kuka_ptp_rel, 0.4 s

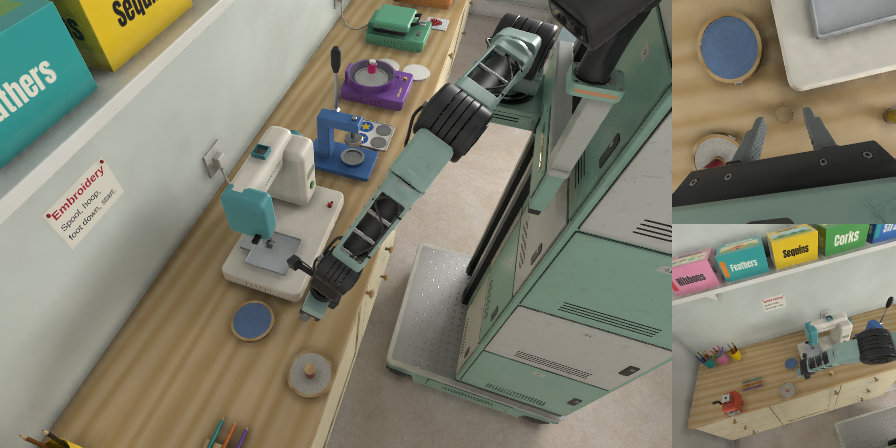R joints -77 78 -16 67 -6 30 79, 524 446 52, 34 0 -94, 0 -100 0, 52. Torso joints 780. Camera 313 839 966, 20 -57 -80, -94 -34 0

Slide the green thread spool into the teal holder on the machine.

PTP_REL {A1 0.50, A2 1.58, A3 0.04, A4 -1.39, A5 0.07, A6 -0.27, A7 -0.08}
